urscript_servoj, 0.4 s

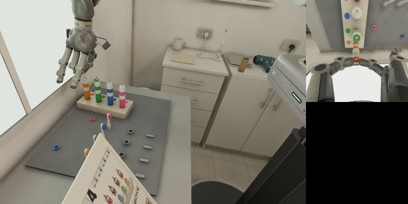R joints 18 64 11 59 -25 59 -109, 800 -146 182, 14 2 -99, 8 100 3, 11, tips 0 -20 158, 30 106 172, 0 14 160, -30 100 174. Torso joints 905. Base. Camera 429 451 523, 9 -81 -58, -98 -18 10
servoj([0.3072, 1.1088, 0.1923, 1.0288, -0.4354, 1.0325, -1.9021])
rq_move(236)
set_thumb([0.000, -0.020, 0.158])
set_index([0.030, 0.106, 0.172])
set_middle([0.000, 0.014, 0.160])
set_ring([-0.030, 0.100, 0.174])
set_torso([0.905])
set_base([0.000, 0.000, 0.0000])

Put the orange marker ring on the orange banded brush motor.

servoj([0.3079, 1.1327, 0.1922, 1.0256, -0.4318, 1.0069, -1.8934])
rq_move(255)
set_thumb([0.000, -0.017, 0.157])
set_index([0.030, 0.111, 0.168])
set_middle([0.000, 0.010, 0.158])
set_base([0.000, 0.000, 0.0004])
